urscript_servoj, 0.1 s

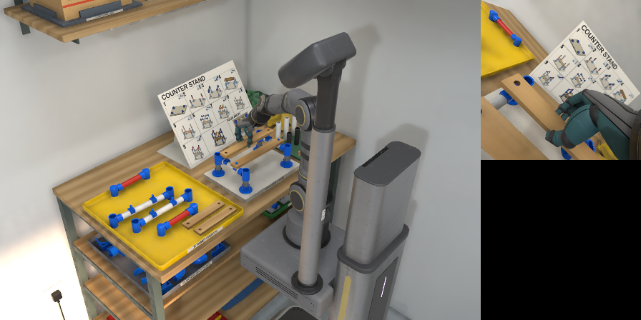R joints 13 -2 -12 121 25 28 -41, 448 -133 133, -1 -2 -100, 100 -6 0, 27, tips 13 19 105, 19 58 106, 3 59 105. Torso joints 459. Base. Camera -581 985 1097, 56 -60 -57, -73 -68 0
servoj([0.2270, -0.0337, -0.2170, 2.1100, 0.4435, 0.4968, -0.7231])
rq_move(170)
set_thumb([0.013, 0.019, 0.105])
set_index([0.019, 0.058, 0.106])
set_middle([0.003, 0.059, 0.105])
set_torso([0.459])
set_base([0.000, 0.000, 0.0000])

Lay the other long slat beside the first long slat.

servoj([0.2243, -0.0400, -0.2195, 2.1428, 0.4739, 0.4615, -0.7589])
rq_move(216)
set_thumb([0.015, 0.037, 0.100])
set_index([0.018, 0.045, 0.102])
set_middle([0.003, 0.054, 0.103])
